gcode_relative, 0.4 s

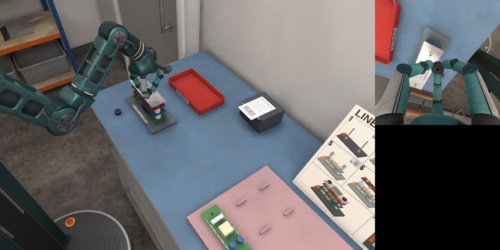R 397 333 165, 1 1 -100, -85 -53 -1, 23, tips 0 -20 152, 18 10 152, -16 9 151. Base. Camera 556 -391 790, -2 67 -74, 100 2 -1

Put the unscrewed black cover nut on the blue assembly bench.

G91 G1 X-64.6 Y-26.2 Z-50.8 A-0.1 B0.3 C1.6 S7.4
M100 (thumb) 0.0 1.9 -1.4
M100 (index) -2.9 -1.7 -1.9
M100 (middle) 1.6 -1.6 -1.6
